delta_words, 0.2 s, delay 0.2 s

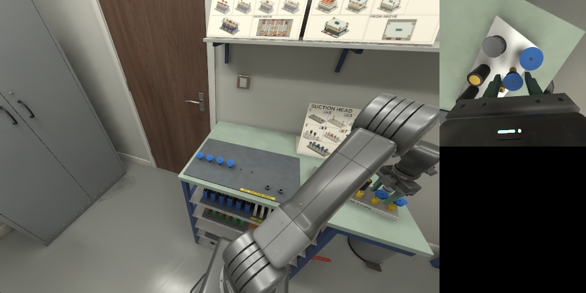R 657 571 391, 0 100 0, 9 0 -100, 52. Base. Camera 1533, 0 63 78, 100 0 0

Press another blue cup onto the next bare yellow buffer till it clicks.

R left 7 up 39 away 2 tipaway 0 B500500500
